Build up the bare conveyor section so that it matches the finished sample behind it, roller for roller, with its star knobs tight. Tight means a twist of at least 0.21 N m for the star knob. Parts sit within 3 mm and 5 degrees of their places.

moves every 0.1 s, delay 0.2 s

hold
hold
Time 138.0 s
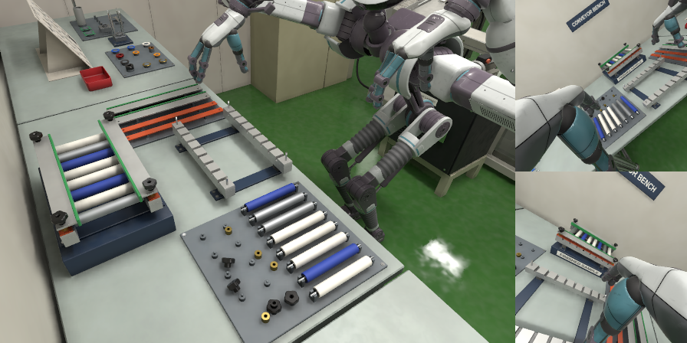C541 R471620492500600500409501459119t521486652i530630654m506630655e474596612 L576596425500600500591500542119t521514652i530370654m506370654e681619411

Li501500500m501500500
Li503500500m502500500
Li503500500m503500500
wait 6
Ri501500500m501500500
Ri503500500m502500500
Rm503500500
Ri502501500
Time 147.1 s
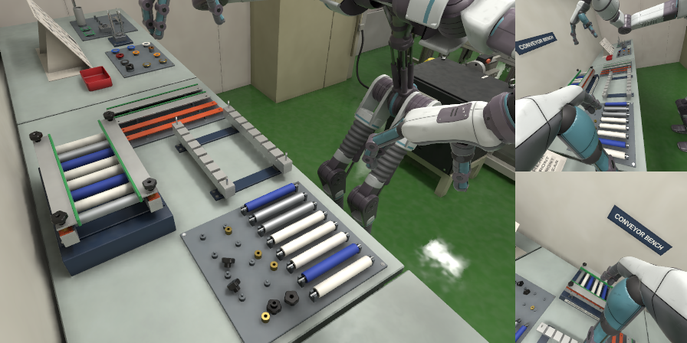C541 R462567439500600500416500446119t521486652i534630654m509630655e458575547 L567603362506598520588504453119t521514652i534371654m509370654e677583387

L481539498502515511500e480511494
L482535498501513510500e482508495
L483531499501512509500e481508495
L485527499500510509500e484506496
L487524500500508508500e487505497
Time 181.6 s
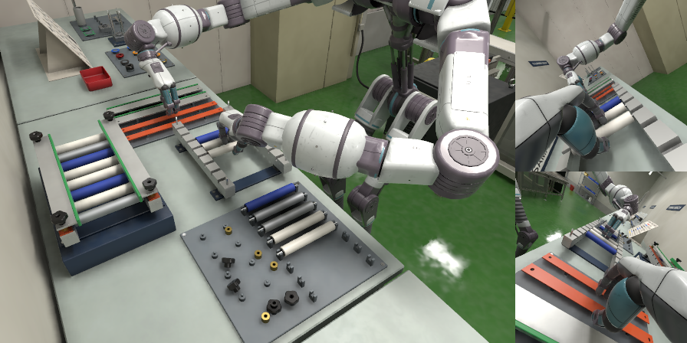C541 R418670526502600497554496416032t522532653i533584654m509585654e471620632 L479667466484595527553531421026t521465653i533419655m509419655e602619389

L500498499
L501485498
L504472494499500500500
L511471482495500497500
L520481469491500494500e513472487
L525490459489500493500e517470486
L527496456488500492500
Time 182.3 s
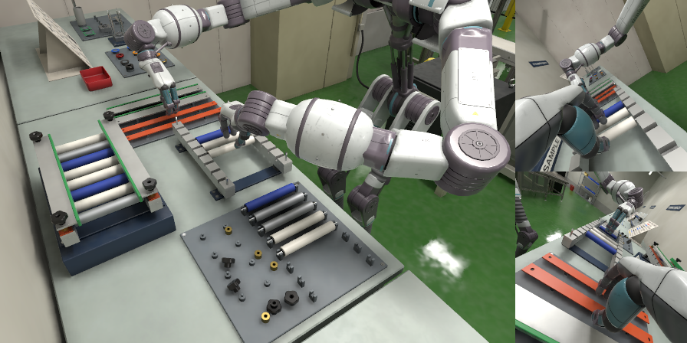C541 R418670527502600497554496416032t522532653i533584654m509585654e471620632 L482657461486597522554526420026t521465653i533419655m509419655e603615386

L528500455487500491500
L528500455486500491500
L528500455486500491500e516479493
L527502457487500491500e515481494
L523511463489500493500e513488496
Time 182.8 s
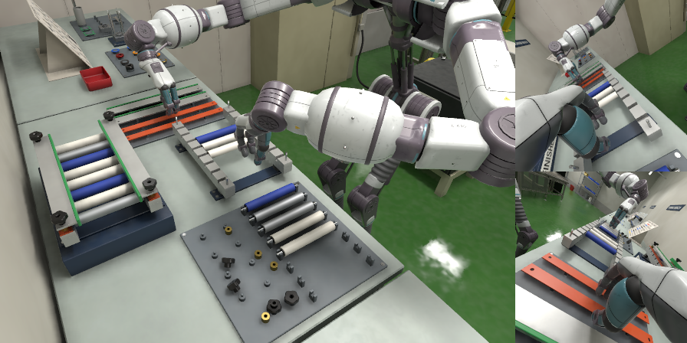C541 R418670526502600497554496416032t522532653i533584654m509585654e471620632 L497656437500600501556501417026t521465653i533419655m509419655e613602381

L517521471491500494500e509497498
L510528483e504504500
L504526492497500498500
L502521498
L500513500
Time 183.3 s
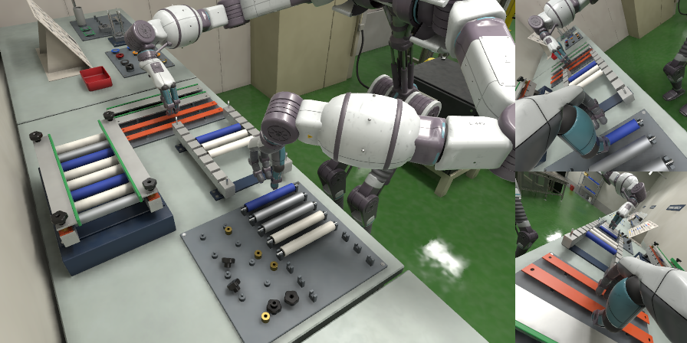C541 R418670526502600497554497416032t522532653i533584654m509585654e471620632 L507664422510599487555483418026t521465653i533419655m509419655e620598379

L500506501
hold
L500501500
hold
hold
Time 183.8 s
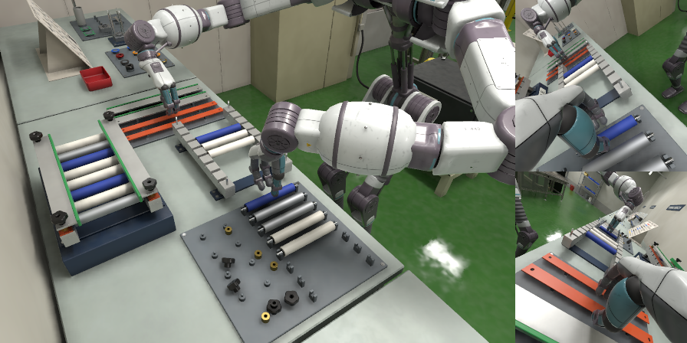C541 R418670526502600497554496416032t522532653i533584654m509585654e471620632 L507669422510598485555482418026t521465653i533419655m509419655e619600380

hold
L501507500
L501514499501501500500
L502517499
L501512498
L501507499
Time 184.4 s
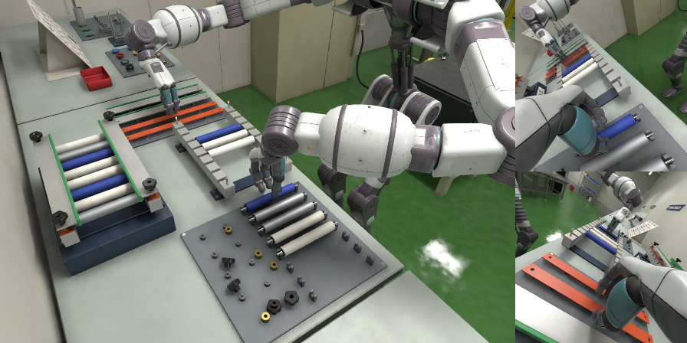C541 R418670526502600497554496416032t522532653i533584654m509585654e471620632 L508672422510598486555482418026t521465653i533419655m509419655e620601380

Lt500501500
hold
Lt500499500i500504499m500503499
Lt500496500i500507499m500506499
Li500506500m500505500
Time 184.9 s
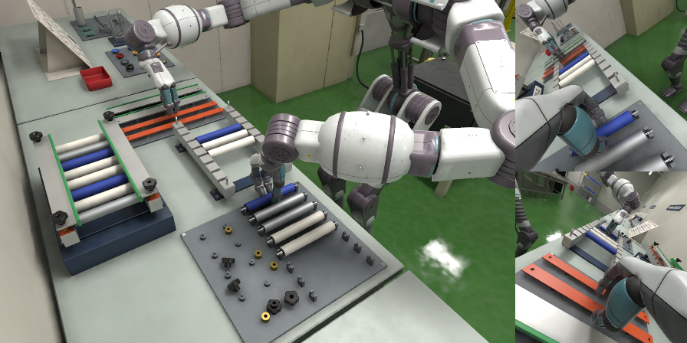C541 R418670526502600497554496416032t522532653i533584654m509585654e471620632 L508675422510598486554483418025t521464653i533419655m509419655e620603380

Lt501500500i501500500m500499500
Lt501491497i499503498m500503498
Lt502481494i498508497m499507496
Lt503475492i498512496m499511496
Lm499511496
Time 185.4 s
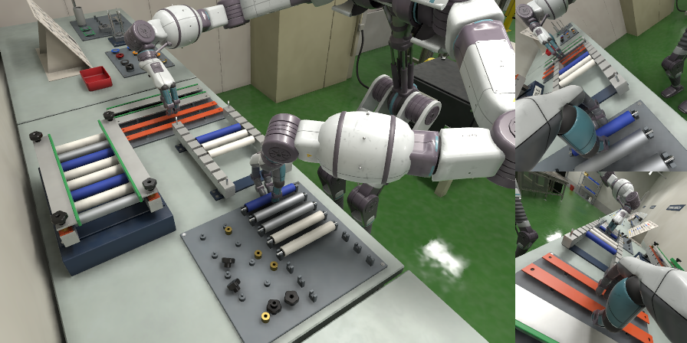C541 R418670526502600497554496416032t522532653i533584654m509585654e471620632 L508675422510598486554483418021t521463653i534422655m509422654e620603380

Li499512496
hold
Li498512496
L500499500
L500494500
L500486500
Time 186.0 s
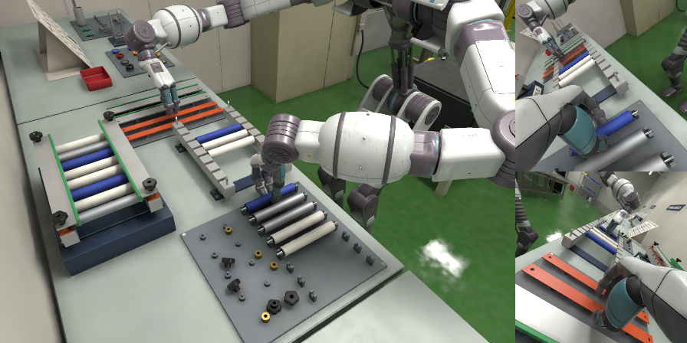C541 R418670526502600497554496416032t522532653i533584654m509585654e471620632 L508675422510598486554483418018t521461653i534423654m509423654e620603380

L500477500
L500471500e501486497
L498462502501500500500e500483497
L495457507503500501500e497486498
L488465519507500504500e495493499
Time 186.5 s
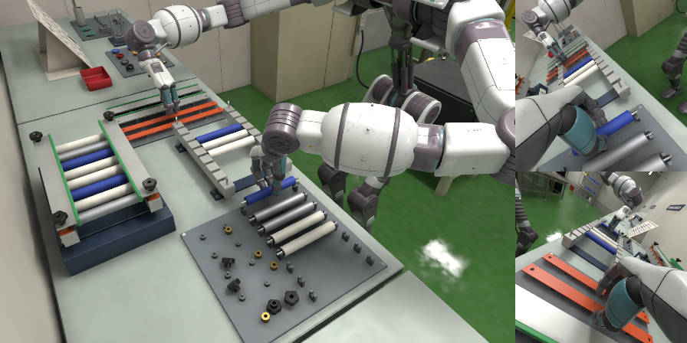C541 R418670526502600497554496416032t522532653i533584654m509585654e471620632 L508667422510599486554483418018t521461653i533423654m509423654e620600379

L481479532511500507500
L475490539513500508500
L474496541514500509500
L474501542515500509500
L475502540515499510500e488524508
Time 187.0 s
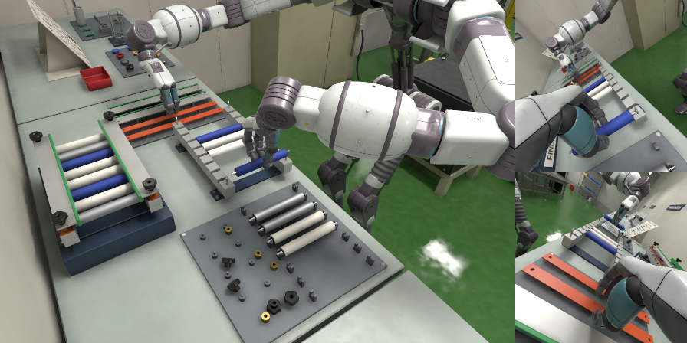C541 R418670526502600497554497416032t522532653i533584654m509585654e471620632 L500652433501600499555499417018t521461653i533423654m509423654e617598379

L477505536514499509500e489522508
L481510530511500508500e491522508
L487517521508500505500e494521508
L493520512505500503500e498518506
L497517505e500512504
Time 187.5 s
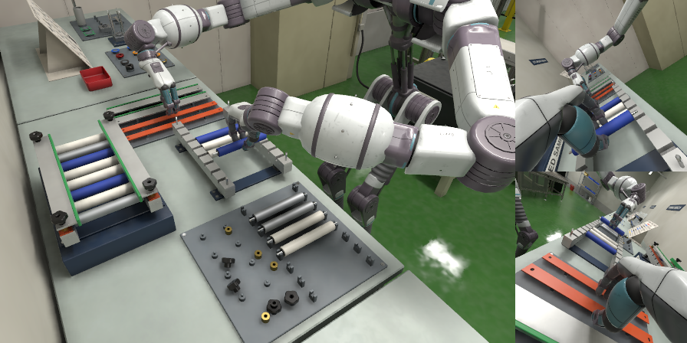C541 R418670526502600497554497416032t522532653i533584654m509585654e471620632 L487654453486597522554526420018t521461653i533423654m509423654e610609383

L499514502t502477492e501508502
L500506500500500501500
hold
L500500500
hold
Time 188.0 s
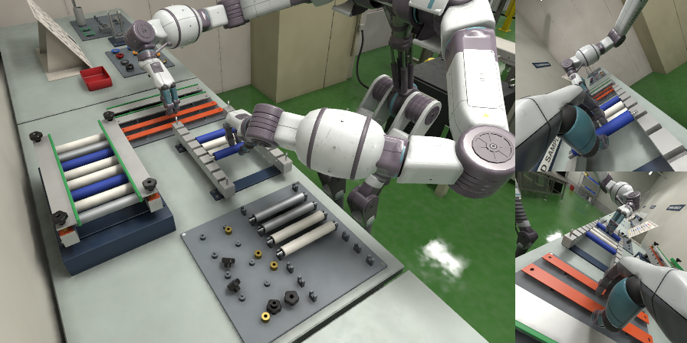C541 R418670526502600497554497416032t522532653i533584654m509585654e471620632 L484661457483595526553531421018t521461653i533423654m509423654e609615385

hold
hold
L500503500
L500507500
L500510500
L500509500
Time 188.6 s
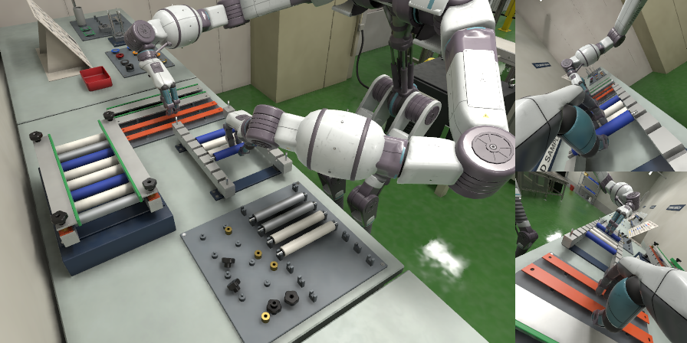C541 R418670526502600497554496416032t522532653i533584654m509585654e471620632 L484662457483595526553531421018t521461653i533423654m509423654e609615385

L500508500
L500507500t501483495i499509498m500508497
L500505500t500494498i500503499m500503499
Lt500501500i500499500m500499500
hold
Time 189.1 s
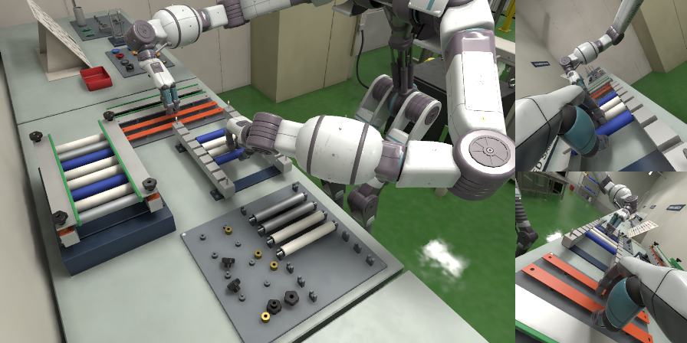C541 R418670526502600497554496416032t522532653i533584654m509585654e471620632 L484667457483595526553531421019t521461653i534422654m509422654e610618386

Li500499500m500499500
Lt500500499
hold
hold
Lt500500501
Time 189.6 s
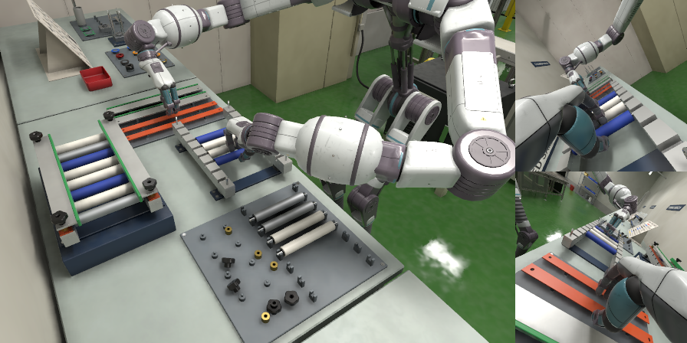C541 R418670526502600497554496416032t522532653i533584654m509585654e471620632 L484667457483595526553531421023t521463652i534420654m509420654e610618386

hold
L500493499i500499499m499500499
L501479497i500499500
L506470490498500499500m500499500e505480492
L515474477494500496500t500501500e511473489
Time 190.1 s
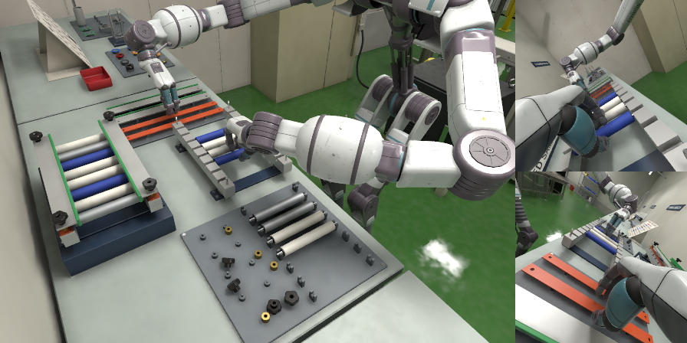C541 R418670526502600497554496416032t522532653i533584654m509585654e471620632 L484665456483595526553531421023t521464653i534420654m509421654e610618386

L523484464490500494500m501499501e516472489
L527494458488500492500e518475490
L527498456487500491500m500499500e518477491
L527500455487500491500i500499500e517479493
L527500455487500491500t500501500e517480494
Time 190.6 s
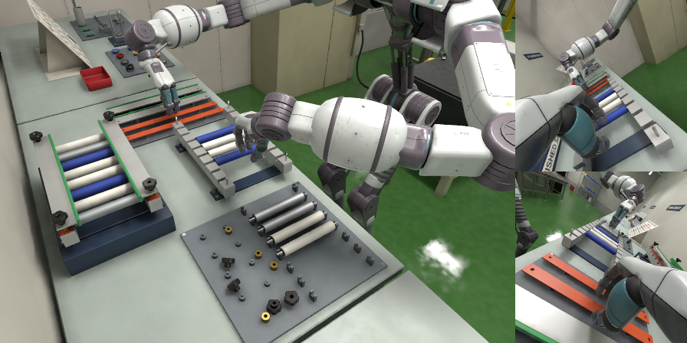C541 R418670526502600497554496416032t522532653i533584654m509585654e471620632 L495656441492599512555515418025t521465653i534419654m509419654e616606381

L528500455487500491500e516481495
L526506459488500491500
L521515466490500493500
L514524477492500495500
L507527488
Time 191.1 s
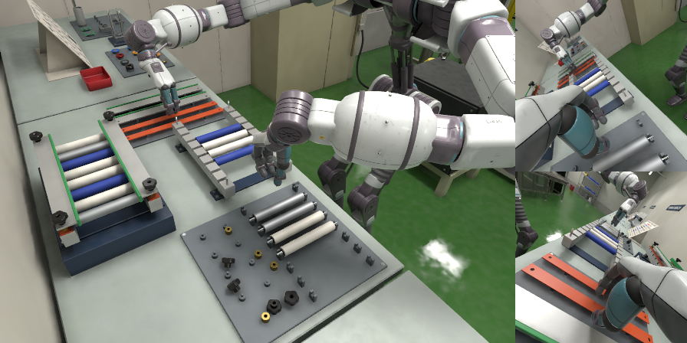C541 R418670526502600497554496416032t522532653i533584654m509585654e471620632 L510657418506599491556489418026t521465653i534419654m509419654e625596379

L503524496
L501518499
L500510500
L500505500
hold
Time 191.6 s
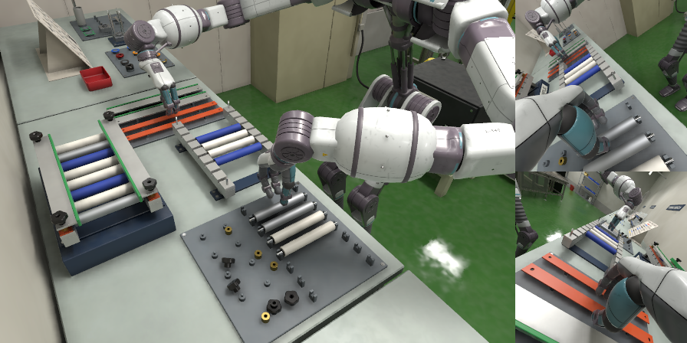C541 R418670526502600497554496416032t522532653i533584654m509585654e471620632 L513668413510599486555483418027t521465653i534419654m509419654e627599379

hold
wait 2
L501507499
L502514498e500501500
L502516498
L501511498499500500500
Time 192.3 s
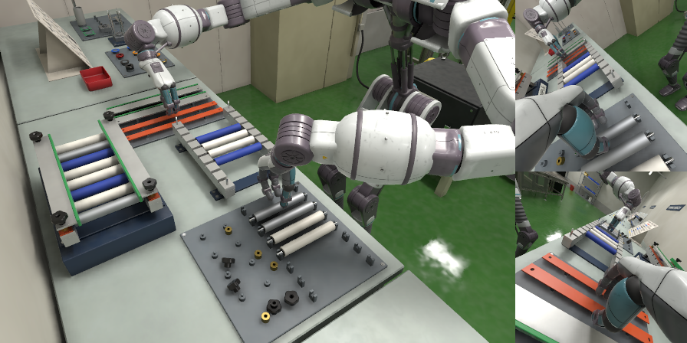C541 R418670526502600497554496416032t522532653i533584654m509585654e471620632 L513671413510599486555483418027t521465653i534419654m509419654e627600379

hold
L500502500
hold
Lt500498500i500503500m500503500
Lt500497500i500505500m500504500
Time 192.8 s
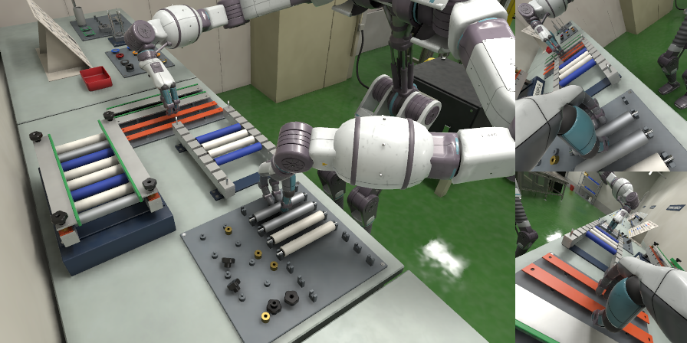C541 R418670527502600497554496416032t522532653i533584654m509585654e471620632 L514675413510598485555482418025t521464653i534419654m509419654e627601379

Lt500497500m500504500
Lt500501500i499500500m500499500
Lt501491498i499504499m500503499
Lt502481494i499508497m499508496
Lt503476492i499512496m499512495
hold
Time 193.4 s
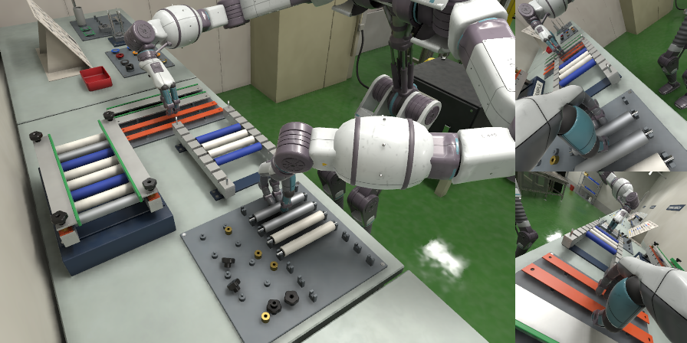C541 R418670526502600497554496416032t522532653i533584654m509585654e471620632 L514675413510598485555482418021t521463653i533421655m509421654e627601379

Lt503477493i498512497
Li498512496
hold
hold
L500494500
L500485500
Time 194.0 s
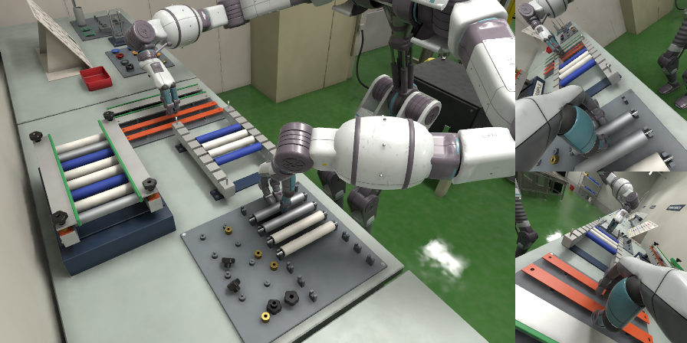C541 R418670526502600497554496416032t522532653i533584654m509585654e471620632 L514675413510598485555482418018t521460653i534422654m509422654e627601379

L500474500t502477492i498513496m499512496
L501469500t501492497i499504499m500506498
L497460505t501495498i500504499m500502500
L491456513t499515505i501493502m501493504e489485498
L482467528t498511505i501497503m501497504e476490500
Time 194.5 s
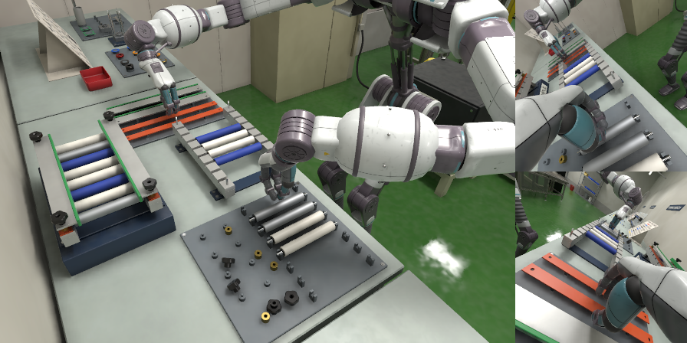C541 R418670526502600497554496416032t522532653i533584654m509585654e471620632 L514666413510598485555482418000t523444648i532430652m508432650e628598379

L478483534t499507504m501499503e470497502
L485497524t500499502i500502501m500503501
Lt500496500i500506499m500505500
Lt500495500i500506500m500505500
Li500505500m500504500
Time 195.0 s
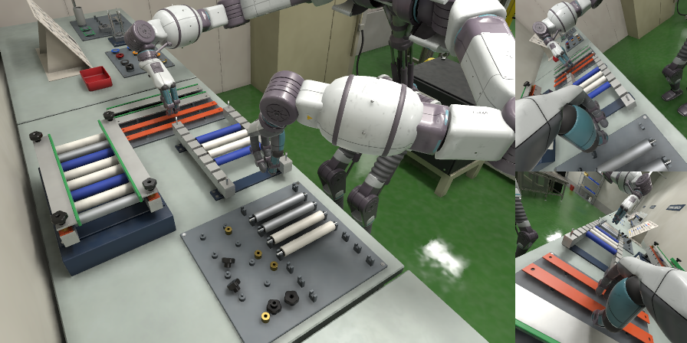C541 R418670527503600497554496416032t522532653i533584654m509585654e471620632 L506652424510598485555482418005t522453653i533427655m509430654e618594379

L504503494498500499500t500506500i500496500m500494500
L510508484496500497500t500511500i500492500m500490500
L514517477495500496500t500513500i500488500m500487500
L515526477495500497500t500510500i500490500m500490500
L511531484496500498500t500506500
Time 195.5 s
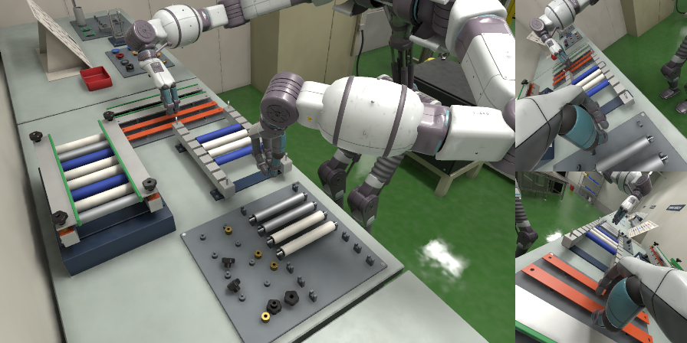C541 R418670526502600497554496416032t522532653i533584654m509585654e471620632 L508654421512598483554479419006t522455653i533429655m509429654e619594379

L505529491
L501524497e500505501
L500517500
L500509501
hold
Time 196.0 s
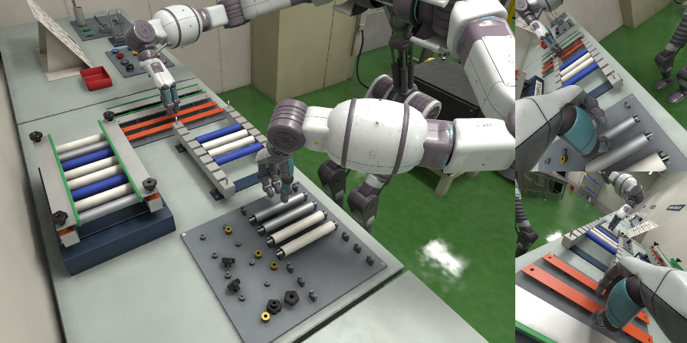C541 R418670526502600497554497416032t522532653i533584654m509585654e471620632 L513668414515596478554473420026t522465653i533419655m509419654e623598379

L500501500
hold
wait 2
L501507499
L502513498500500499500
L502515497
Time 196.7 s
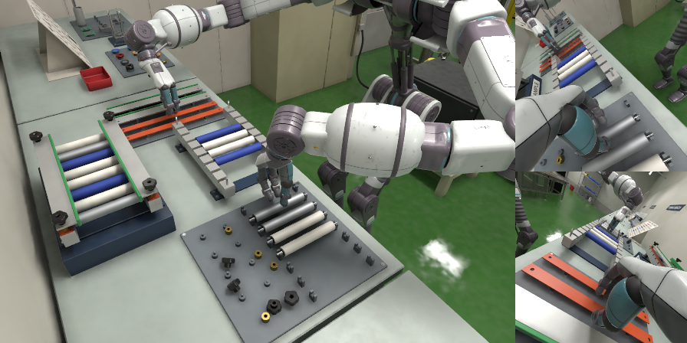C541 R418670526502600497554496416032t522532653i533584654m509585654e471620632 L513670414515596478554473420026t522465653i533419655m509419654e623598379

L501511497
L501506498
hold
hold
L500501500t500497500i500503500m500503500
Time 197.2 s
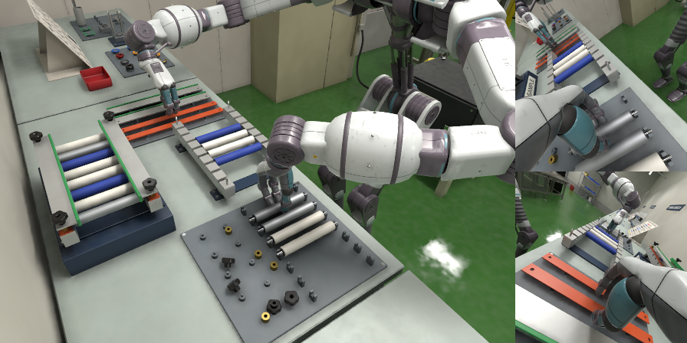C541 R418670526502600497554496416032t522532653i533584654m509585654e471620632 L514676413516596478554472420025t522464653i533419655m509419654e623600379

Lt500496500i500505500m500505500
Lt500496500i500505500m500505500
Lt500496499i500502499m500502499
Lt501486496i499506498m499505497
Lt502477492i498510496m499510495
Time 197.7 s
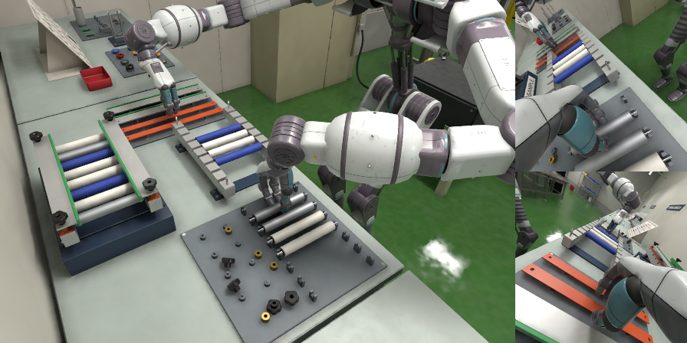C541 R418670526502600497554496416032t522532653i533584654m509585654e471620632 L514676413516596478554472420021t522463653i534421655m509421655e623600379

Lt502475491i498511496m499511495
Li499512496m499512495
hold
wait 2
L500492500
L500484500
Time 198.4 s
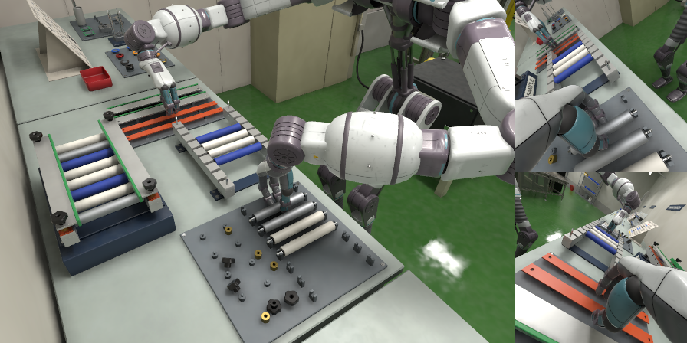C541 R418670526502600497554496416032t522532653i533584654m509585654e471620632 L514676413516596477554472420019t522460653i534422654m509421654e623600379

L500474500
L500466501
L496457505e496483497
L492454513e489482498
L483466527e475490501
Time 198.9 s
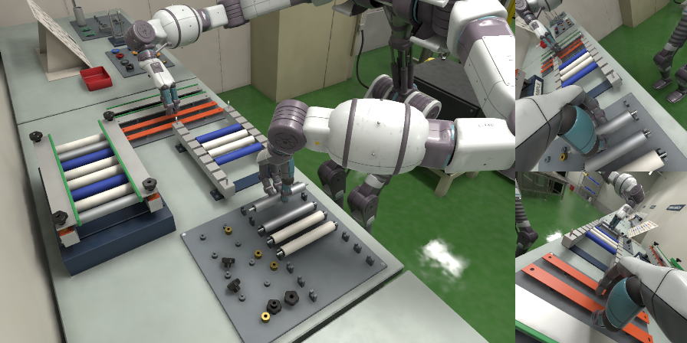C541 R418670526502600497554496416032t522532653i533584654m509585654e471620632 L514664413516596478554473420019t521460653i534422654m509421654e623597379

L475482540e464498504
L471495547e457503507
L469497548e456504509
L470499548e455505511
L471499548e455505513
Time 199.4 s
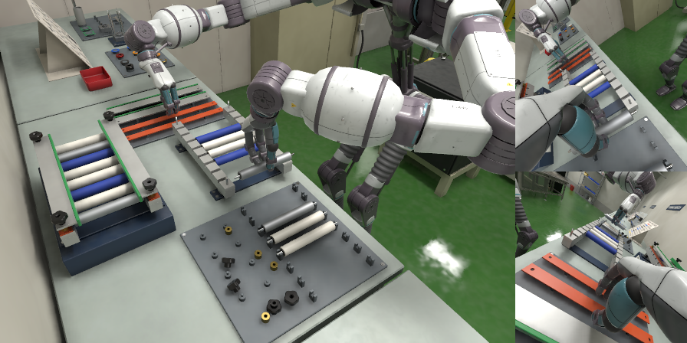C541 R418670526502600497554497416032t522532653i533584654m509585654e471620632 L502652430516596478553472420019t521460653i534422654m509421654e610593380

L470498548e455504515
L470499548e455503518
L470501548500500501500e455504520
L470500548e456503522
L471500548e456503524
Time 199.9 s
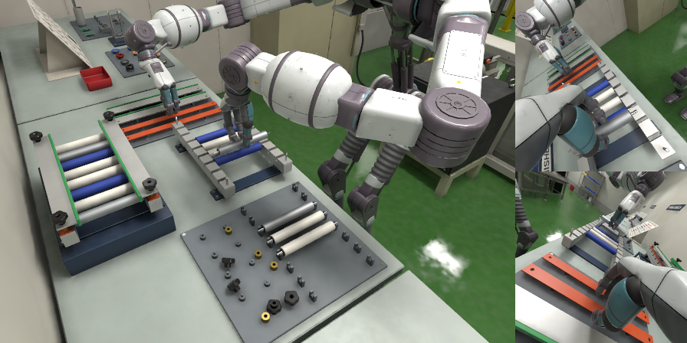C541 R418670526502600497554497416032t522532653i533584654m509585654e471620632 L486652455517596478553472420019t521460653i534422654m509421654e586595387

L471498548e457501526
L471499548e457502528
L471499547e459501530
L473503543e464503529
L476507537e470504527
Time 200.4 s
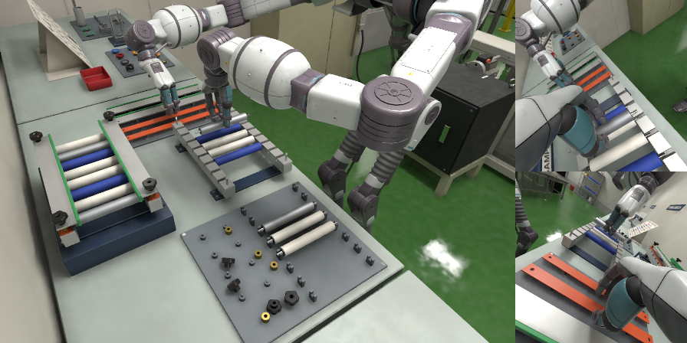C541 R418670526502600497554497416032t522532653i533584654m509585654e471620632 L470652479517596478553472420019t521460653i534422654m509421654e562597399

L484516526e481509519
L491520515e491511512
L497518505e498510505
L500513501e501507501
L500507499
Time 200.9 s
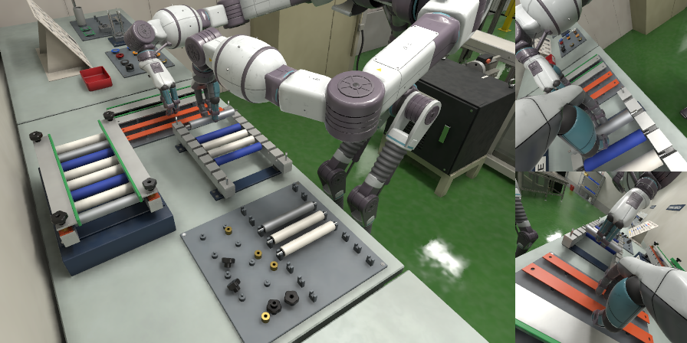C541 R418670527502600497554496416032t522532653i533584654m509585654e471620632 L461659493516596478553472420019t521460653i534422654m509421654e549600411

L500502500
hold
hold
hold
hold
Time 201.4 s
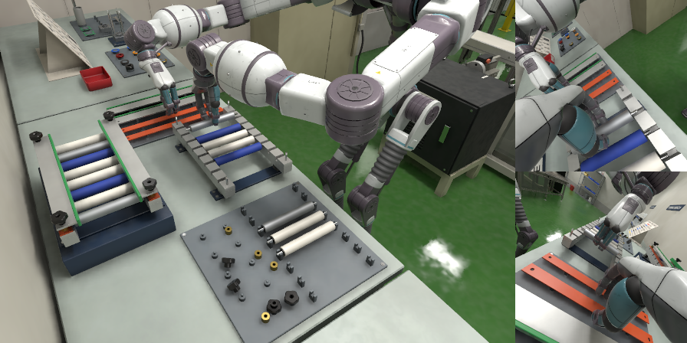C541 R418670526502600497554496416032t522532653i533584654m509585654e471620632 L461662493516596478554473420019t521460653i534422654m509421654e549602412

L500503500
L500507500
L500510500
L500510500
R500500500 L500509501
L501508501t502482495i498510498m500509497
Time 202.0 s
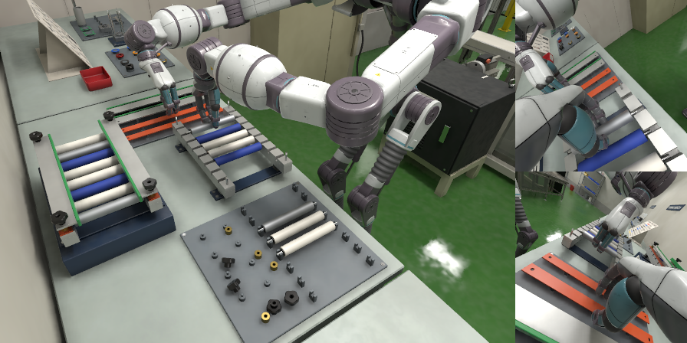C541 R418670526502600497554496416032t522532653i533584654m509585654e471620632 L461665493516596478554473420019t521460653i534422654m509421654e549603412

Lt501494498i499503499m500503499
L500501500t500501500i500500499m499500500
Li501499500m500499500
Lm500499500
Lt500499500i500499500
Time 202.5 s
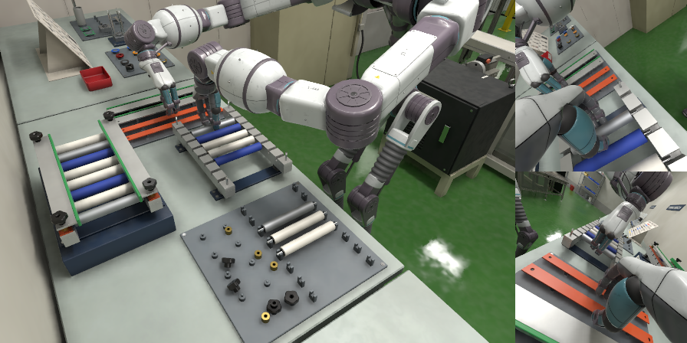C541 R418670526502600497554496416032t522532653i533584654m509585654e471620632 L461667494516596478554473420022t521463653i534421654m509421654e549605412

hold
L500498500t500500499
L499485501
L500471500m500500499
L508469487502500502500t500501500e512484484
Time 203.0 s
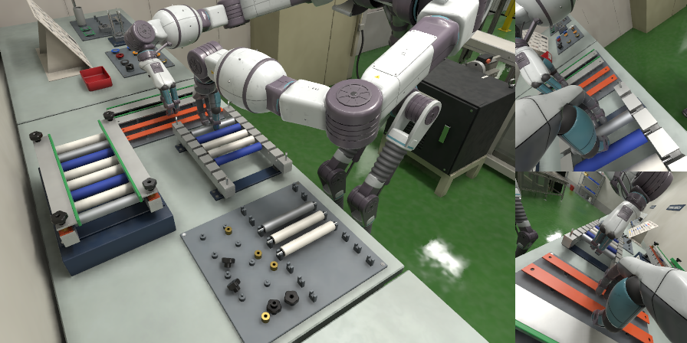C541 R418670526502600497554496416032t522532653i533584654m509585654e471620632 L461667494516596478554473420023t522463652i534419654m509419654e549605412

L519478470504500503500t500502501m500499500
L527488456505500503500
L530496452506500503500
L530501451506500503500i500499501e555506465
L530501451507500503500t500501500e557504468
